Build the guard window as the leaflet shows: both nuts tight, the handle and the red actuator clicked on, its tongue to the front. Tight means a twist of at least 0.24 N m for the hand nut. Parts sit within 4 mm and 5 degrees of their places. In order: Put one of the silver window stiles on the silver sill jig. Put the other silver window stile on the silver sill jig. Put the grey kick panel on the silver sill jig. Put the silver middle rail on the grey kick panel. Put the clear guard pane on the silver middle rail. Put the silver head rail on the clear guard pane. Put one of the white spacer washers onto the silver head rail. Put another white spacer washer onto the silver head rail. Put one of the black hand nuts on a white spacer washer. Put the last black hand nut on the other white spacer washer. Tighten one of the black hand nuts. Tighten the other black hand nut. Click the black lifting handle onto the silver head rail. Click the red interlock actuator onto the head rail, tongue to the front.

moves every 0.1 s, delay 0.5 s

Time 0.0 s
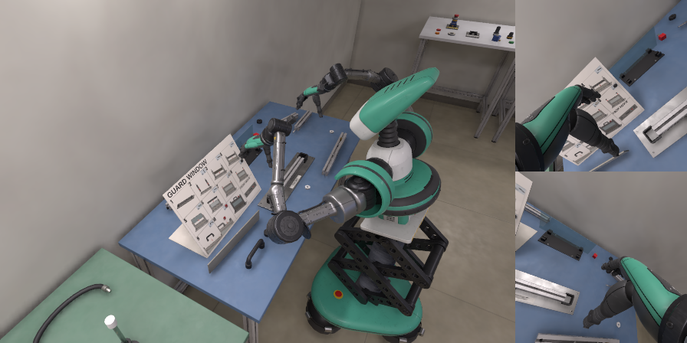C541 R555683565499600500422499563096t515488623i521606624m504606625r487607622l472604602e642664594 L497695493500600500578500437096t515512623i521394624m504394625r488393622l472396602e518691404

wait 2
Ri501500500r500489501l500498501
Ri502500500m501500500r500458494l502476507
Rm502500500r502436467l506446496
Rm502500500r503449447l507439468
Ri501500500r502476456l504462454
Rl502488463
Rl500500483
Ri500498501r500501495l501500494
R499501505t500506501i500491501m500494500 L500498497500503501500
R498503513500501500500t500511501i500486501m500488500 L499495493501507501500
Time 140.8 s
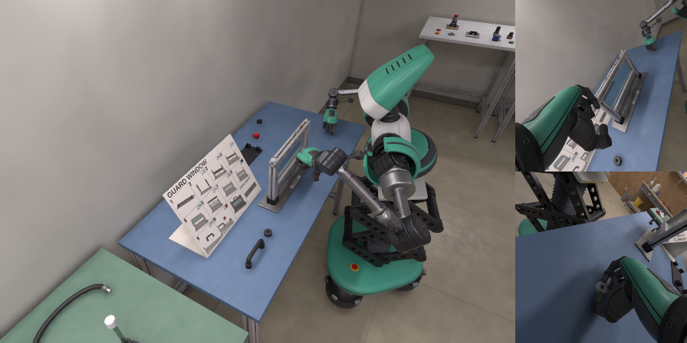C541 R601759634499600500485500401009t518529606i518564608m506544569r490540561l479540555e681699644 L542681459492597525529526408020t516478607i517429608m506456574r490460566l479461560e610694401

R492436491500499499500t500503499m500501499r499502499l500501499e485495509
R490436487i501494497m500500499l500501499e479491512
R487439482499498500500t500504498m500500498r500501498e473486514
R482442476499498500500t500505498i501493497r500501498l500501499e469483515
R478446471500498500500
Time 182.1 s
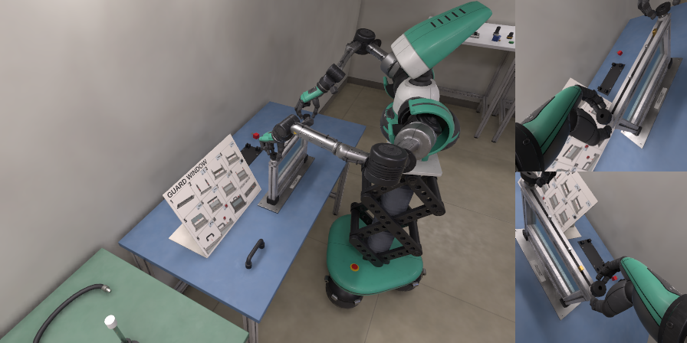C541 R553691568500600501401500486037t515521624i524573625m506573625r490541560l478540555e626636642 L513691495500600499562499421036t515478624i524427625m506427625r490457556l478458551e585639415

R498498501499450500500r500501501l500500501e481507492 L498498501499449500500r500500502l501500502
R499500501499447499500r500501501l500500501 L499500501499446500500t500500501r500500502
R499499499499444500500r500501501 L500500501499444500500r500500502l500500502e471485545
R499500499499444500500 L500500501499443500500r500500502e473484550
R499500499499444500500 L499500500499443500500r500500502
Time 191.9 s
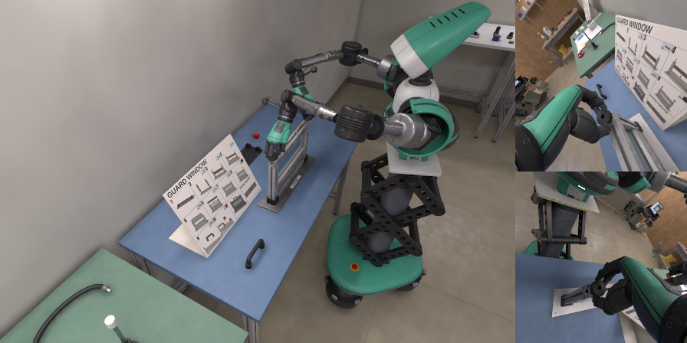C541 R552691569500600500532500405025t514528624i525568625m506567625r490541559l479540554e613645635 L513691496500600499565500576026t516474624i524432626m506433625r490459558l479460553e569625439

R502500499500548500500 L500500499501548500500
R502500499500547501500 L499500499501547500500t501479493
R501500499501546501500e494494496 L499500499501546500500
R500500498501545500500 L499500499501546500500
R500500499501545500500 L499499499501546499500t501476492i499513496
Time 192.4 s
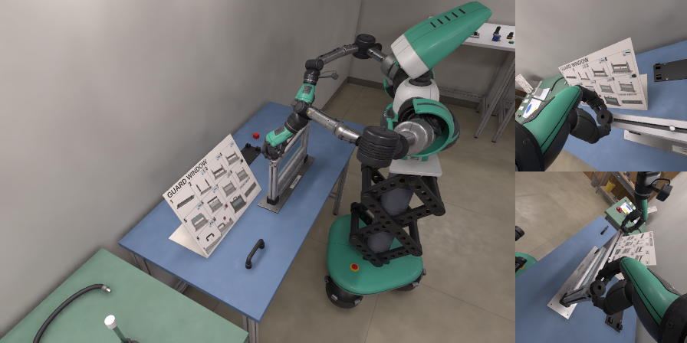C541 R553691569500600500445500417025t514528624i524568625m506567625r490542556l478541551e629639644 L513691495500600498600500494026t515474624i523432626m506433625r490458556l478459551e582632419

R499500499501546500500 L498500499501547499500t501475492m500512495
R499500499501548500500 L498500499501549499500
R499500498501551500500e460485468 L499499499501551499500e475514524
R500500498501550500500e461482463 L499499500501551499500
R500500499502542500500 L499499501501543499500
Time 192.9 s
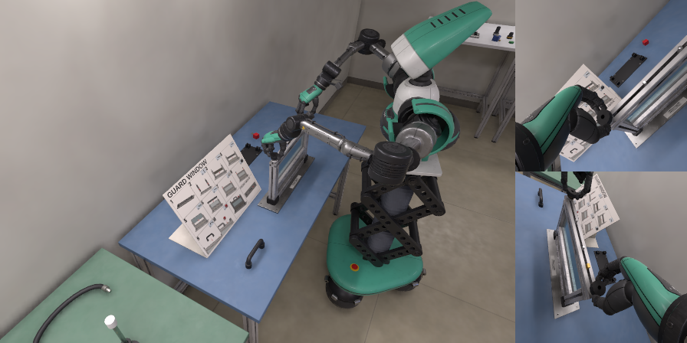C541 R553691568500600500402500482025t514528624i524568625m506567625r490542556l478541551e626635642 L513691495499600498563499423026t515474624i523432626m506433625r490458556l478459551e584638415

R500500500502531500500e478492475 L500499501500531500500
R500500500501517500500 L501499501500517500500
hold
hold
Rt503518494i498490497m500491497r500501499l500501499
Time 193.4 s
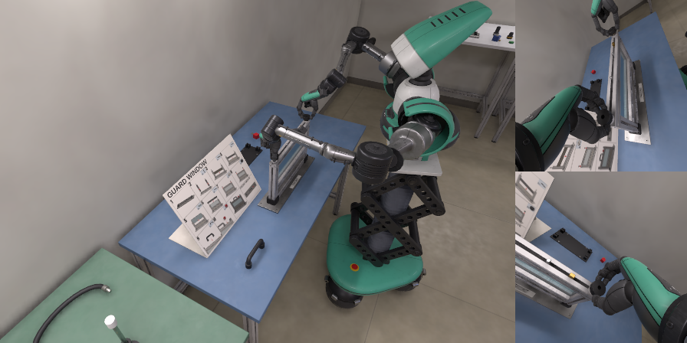C541 R553691568499600499420500560025t515528624i524568625m506567625r490542556l478541551e609628628 L512692495499600500483500401026t515474624i525433625m507433625r490458556l478459551e573643426

Rt503517495 L500499500t503477493m499511496
Rt501509498i499495499m500496499 Lt501489497i499506498m500505498
R501500500500498500500t500501500i501500500m500499500r500499501l500499501 L500499500499498500500t500501500i500499500m501500500
R501500500500492500500t500499500i500501500m500501500 L500499500499492500500m500499500
R500500501500484500500i500502500m500502500 L501499500500484500500t500501500i500498500m500499500
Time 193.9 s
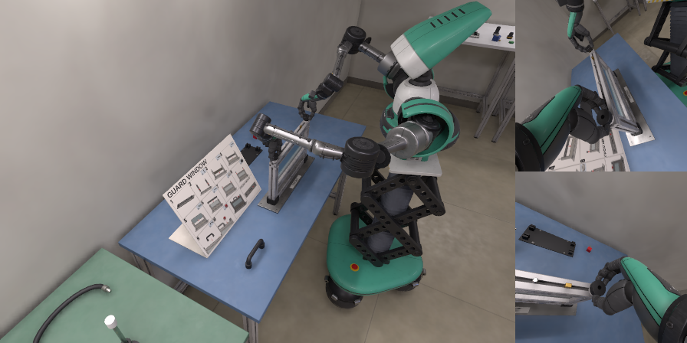C541 R553691568499600500435499576025t515527624i524568625m506567625r490542556l478542551e606627624 L512692495499600501463501407026t514474624i525433625m507433625r490458556l478459551e570644430

R500500501500472500500t500499500i500502500m500503500 L501500500500471500500t500501500i500498500m500498500e517497478
R500499501500459500500t500498500i500503500m500504500 L501500499500457500500t500503500i500497500m500497500
R501499501500451500500t500495500i500504500m500504500r500499502l501499502e537511533 L501499499500450500500t501504500i499496500m500496500r500502503l501502502
R501499501500450500500i500502500r500499506 L502499500501449501500r500502506l501502505
R501500501499451500500m501501500r500500505l501499506e536512525 L502499501501451501500r500502506l500501504e520492483
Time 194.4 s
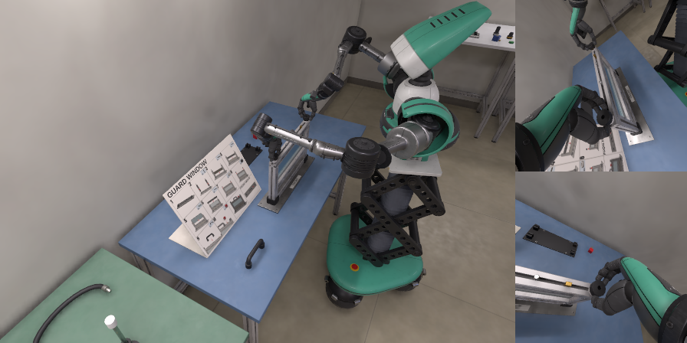C541 R553692568499600500427499568030t515525624i524570625m505569625r490542556l478541551e608628626 L512691496499600500473500404030t514476624i525431625m507431626r490458556l478459551e572644427

R500500501499453500500t500499500i500499500r500500503l501499505 L501499501501452500500r500500503l500501503
R499499501499454501500r500500502l500500503 L500499501500453500500m499500500r500500502l500500502
R499499501499454500500r500500502l500500502 L500500501500453500500r500500502
R499499501499454500500r500500502 L500500501499452501500l501500502
R499499501499453500500r500500502 L500500501499452500500r500500502e485487516
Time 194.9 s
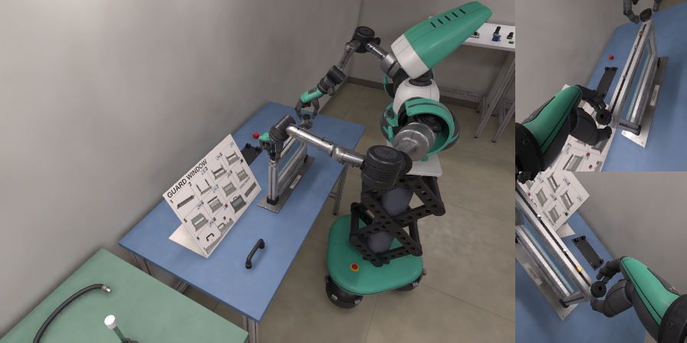C541 R553692568500600501400500497038t515520624i524574625m506573625r490541561l478540554e624633640 L513692495500600499551499414038t515480624i524427625m507426626r490460561l478461555e584641415

R499499501499452500500r500500502l501500501 L499500501499451500500r500500502l501500502
R499500500499450500500r500500502 L499500501499449500500
R499501500499449499500 L499501501499447500500e472484539
R499500499499447499500e466508481 L499500501499446500500l500500501
R499499499499447500500 L499499500499445500500
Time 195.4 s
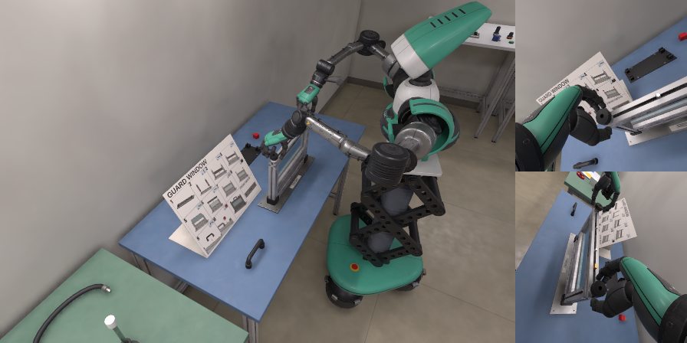C541 R553691568500600501433501426038t515520624i524573625m506573625r490541564l478540559e629639644 L513692495500600499598500479039t515480624i524426625m506426626r490460564l479461558e582637417

R499499499499447500500 L500500500499445499500
R500499499500447499500e461503467 L501500500499446499500e479498545
R500500499501453499500 L501500501499452498500e486494541
R500499499501463500500 L501499501499462499500e491492534
R500499500501477500500 L501499500499476499500
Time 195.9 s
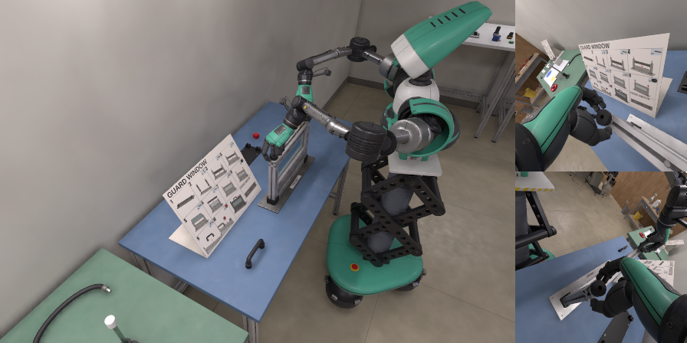C541 R552691568499600500516500401038t515520624i524573625m506573625r490541566l479540559e615644637 L512691496499600501576500565039t515480624i524426625m506426626r490460566l479461559e570630435

R500499500501489500500 Le498497510
R501500500
hold
hold
hold
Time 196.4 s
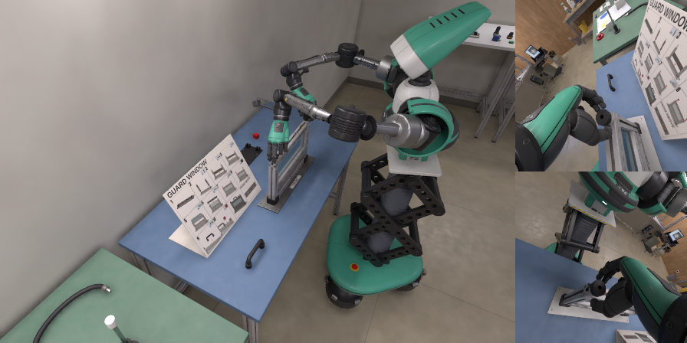C541 R552691568499600499577500436038t515520624i524573625m506573625r490541566l479540559e601645624 L513691496500600500514500599039t515480624i524426625m506426626r490460566l479461560e563628452

Rm500499500 Lm500501500
Rt500505500i500496500m500495500 Lt500495500i500505500m500506500
hold
Ri500496500m500495500 Li500505500m500506500
Rt500504500i500495500m500495500 Lt500496500i500505500m500505500
Rt500501500i500501500 Lt500496499i500503499m500503498
Rt501510498i499496499m500496498r500500499l500500499 Lt501484496i499507498m500507497r500500498l500500498
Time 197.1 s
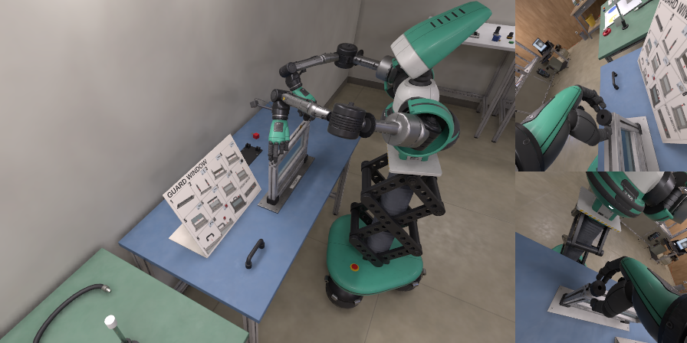C541 R552691568500600500578500438038t515520624i524573625m506573625r490541566l479540559e601645623 L513691496501600500512500599038t515480624i524427625m506427626r490460566l479461560e563628453

Rt502521494i499491497m499492496r500500497l500500497 Lt502474492i498511497m500511495r500500497l501500497
Rt502520494 Lt503473491i498513496m500512495
R500500500500507500500t502519495i499490498m499490497r500500497 L500499501500506500500t503473491i498514496m500514495r500500497l501499497
R500500501500517500500r500500497l501501498 L501499501500516500500i498515496r500500497
R500500501500530500500t502520494i498489497m500489496l501501498 L501499500500530500500l500500498
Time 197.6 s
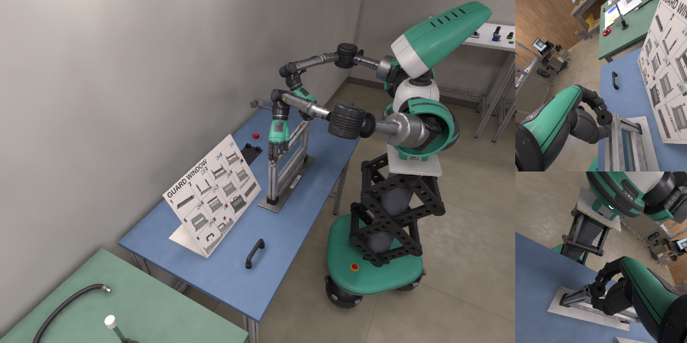C541 R552691568500600500578500438028t515524624i524569625m507567626r490541566l479540559e601645623 L513691496501600500512500599028t515475624i524432625m506433625r490460565l479461559e563628453

R501500501500542500500t502521494i498489497r500500497l501501498e528498529 L501500500500544500500r500499497l500500498e513493468
R501500501500550500500t503523492i498488496m500488495l500500498 L501500500500552500500
R502500501500553501500t503526491i498487496m500487495r500501497l500500498 L502500499500554500500i498514496m499512495r500499497l500499498
R501500501500554501500t504527491l500500498e540493528 L502500499501554500500e524506454
R501500500499554500500r500501498l500500498 L501500499501554500500t501475491i498513496r500499498l500499498
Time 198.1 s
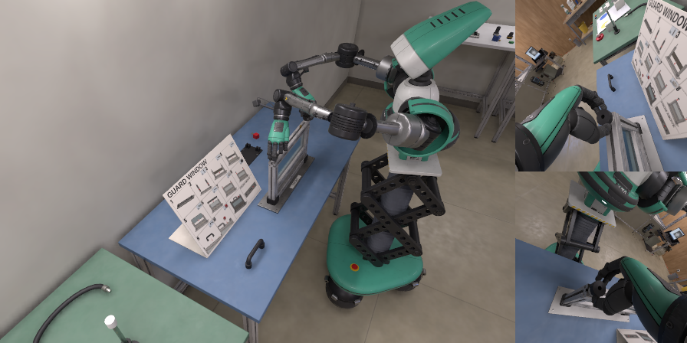C541 R552691568500600500563500422026t515527624i524568625m506567625r490541561l479540555e604645627 L513691496501600500533500594025t516474624i524432625m506434625r490460561l479460555e565627449

R501500500499552500500r500501498l500501498 L501500499501553500500
R502500500500550501500e526484512 L500500499501551500500t500476492r500499499l500499499
R501500500500548501500 L500500499501549500500r500499499
R501500499500547501500 L500500499501548500500t500475491
R501500499500546500500 L500500499501547500500t500475492r500499499e513510486
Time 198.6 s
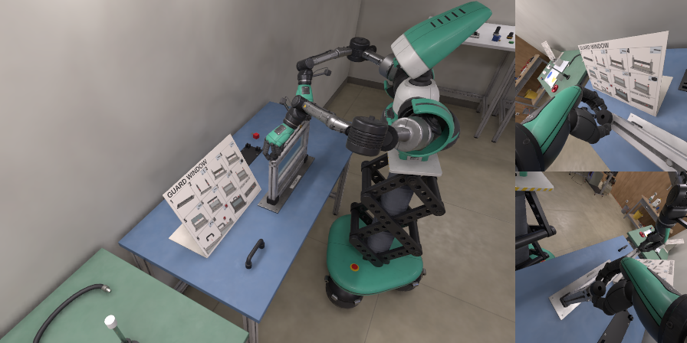C541 R552691569500600501478501402025t514527624i524568625m506566625r490541558l479541552e622642641 L513691496500600499595500531025t516473624i524432625m505434625r490459557l478459552e575628428

R501500499500546500500e491495495 L499500499501546500500
R500500499500545500500 L498499498501545500500
R500500499501546500500 L498499498501546500500t500476492m500511496e490517504
R500500499501549500500 L498500499501549499500
R500500498501551500500e461485471 L499500499501552499500t500477493i498512497
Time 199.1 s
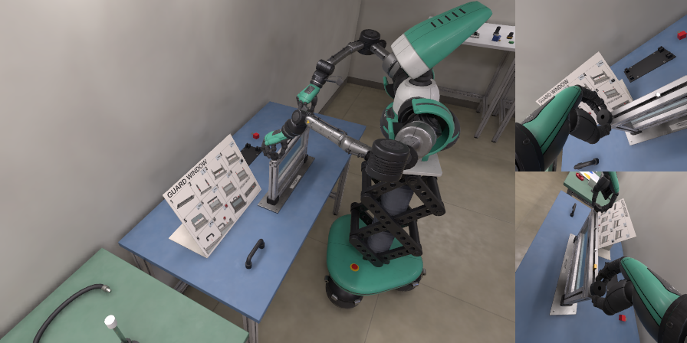C541 R553692568500600500413500451025t514527624i524568625m506566625r490542556l478542551e630636644 L513692495500600498585499448025t516473624i524432625m505434625r490457556l478458551e585636415

R499500498501552500500 L499499500500554499500e472506529
R499500499502547500500e463483463 L499499501500548499500
R500500499502537499500 L499500501501538499500
R501500500501523499500 L500499500501523499500t500478493m501510496
R501500500501511499500 L501499500500511499500t500479493i499512497
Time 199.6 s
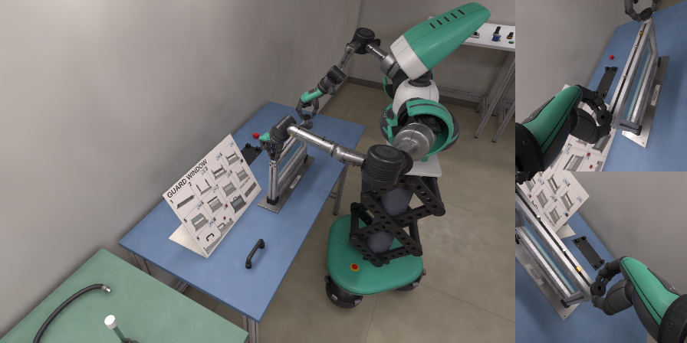C541 R553692568499600499405500531025t514527624i524568625m506566625r490542556l478542551e617632636 L512692495499600499518499402025t515474624i524433625m505434625r490457556l478458551e580641419

hold
Lt500478493
hold
Rt503519495i499491498m500491497r500501500 L500499500500499500500t500484496i498508498m500508498
R500500500500499500500t501506499i500497500m500497499r500501500 L500499500500498500500t500495499i499502499m500502499
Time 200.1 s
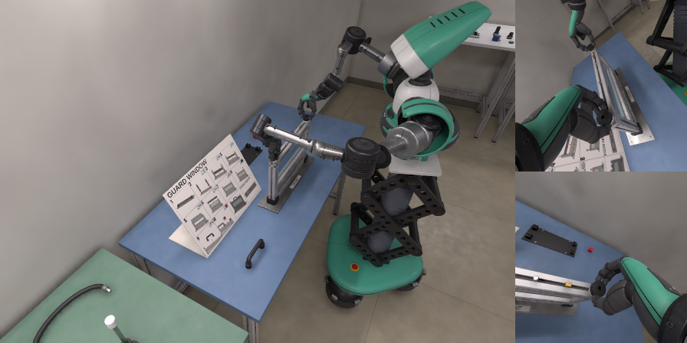C541 R553692568499600500435500576025t514527624i524568625m506566625r490542556l478542551e606628624 L512692495500600501463501407026t515474624i524432625m506434625r490457556l478458551e570644430

R500500500500496500500t500499500i500501500m500501500r500499500 L500500500500496500500t500501500i500499500m500499500
R500500500500488500500t500499500i500501500m500501500r500499500 L500500500500488500500t500501500i500499500m500499500
R500500500500478500500t500498500i500502500m500502500 L501500500499478500500t500502500i500498500m500498500
R500500501500465500500t500498500i500502500m500502500e526502526 L501500500499464500500t501502500i500498500m500498500
R501499501499454500500t500495500i500504500m500505500r500500502l500499501 L501500500500453501500t501504500i500495500m500495500r500501502l500501501e526494470
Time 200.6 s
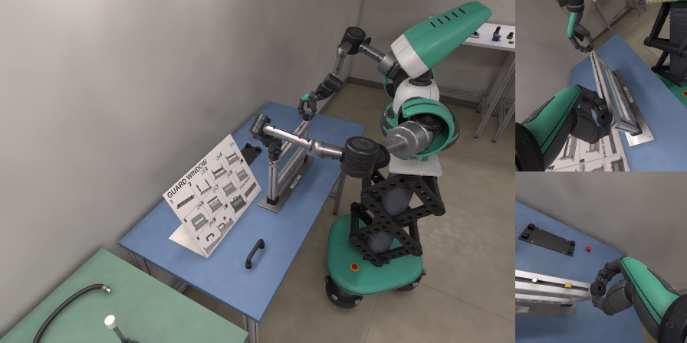C541 R553692568500600500435500576026t514526624i524568625m506567625r490543556l478542551e606628624 L512692495500600501463501407027t515475624i524432625m507434626r490457556l478458551e570644430

R501499501499450500500m500505500r500500504l500499504 L502499500501449501500i500497500m500495499r500502504l501502503
R501499501499451501500t500497500i500501500m500503500r500499503l500499503 L502498501501450501500t500502500l501503504
R500499501499452501500t500499500r500499506l501499505e533512522 L501499501500452500500m500499500r500501506l501501505
R500500501499453501500t500501500l500500503 L500500501500452500500
R499499501499454500500r499500504l500500503 L500500501500453500500r500500504l500501503
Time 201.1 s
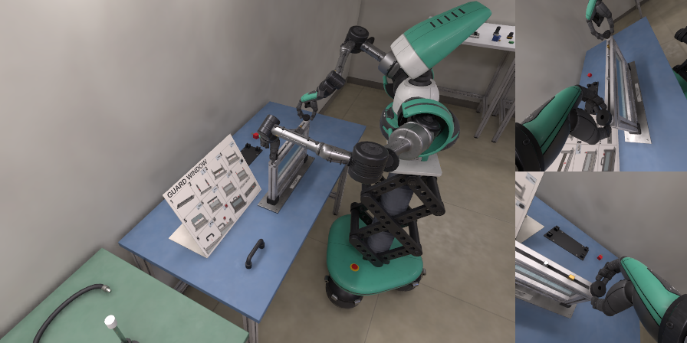C541 R552692568500600500408500539033t515522624i524571625m506570625r491542557l478541551e615629633 L512692495500600499509499400034t515478624i524428626m507429626r490457556l478458551e578643420

R499500501499454500500i500501500l500500502 L501500501500453500500l500500502
R499499501499454500500r500500502 L500500501500452500500i499500500r500500502l500500502e489488512
R499500501499453500500 L499500500499451501500
R499500501499451500500l500499501 L499500500499450500500r500500502
R499500500499449500500 L500500501499448500500e473485535
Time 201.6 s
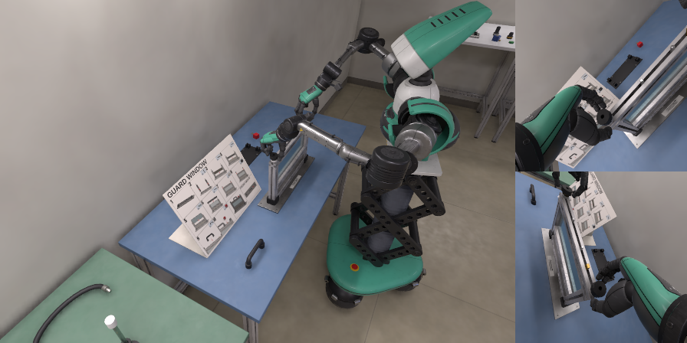C541 R553692568500600501409500458038t515520624i524573625m506573625r490540564l478540557e629636643 L513692495500600499581499441039t515480624i524427625m507426625r490459563l479461557e585640414

R499500499499448499500e467511483 L499500501499446500500
R499500499499447499500l501500501 L499500500499446499500
R499499499500447500500e460505472 L500500500499446499500
R500500499500447500500 L501501500499445499500
R500499499500449499500e464500467 L501500501499447499500e482493546
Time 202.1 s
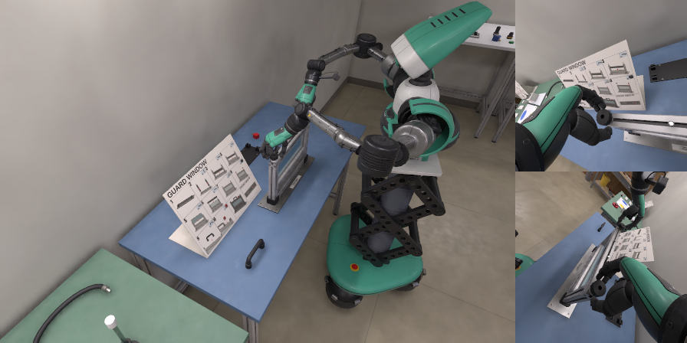C541 R553692569499600501471500404038t515521624i524574625m506573625r490540566l478539559e624642642 L513692496500600500597500523039t515480624i523427625m507426625r490459566l479461559e576634424

R500500499500458499500 L501500500499457498500e489488540
R500500499501469499500 L500499500499469499500e495487529
R501499500501484500500 L501499500499483499500
R501499500501494500500
hold
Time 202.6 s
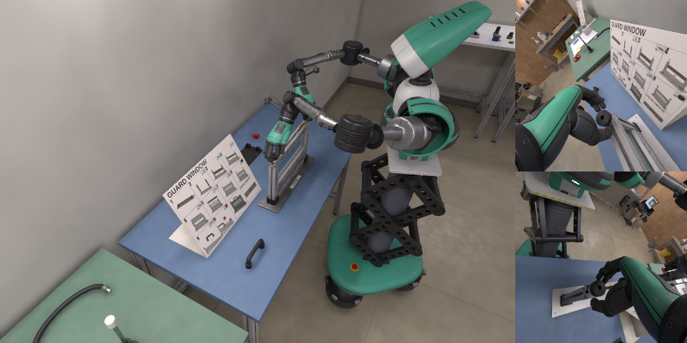C541 R552692568499600499558500418038t515521624i524574625m506573625r490540566l479539560e606645629 L513692496500600501540499592039t515480624i523427625m507426625r490459566l479461559e565631446

hold
R500500500
hold
Rt500503500i500497500m500496500 Lt500497500i500503500m500504500
Rt500505500i500495500m500495500 Lt500495500i500505500m500505500
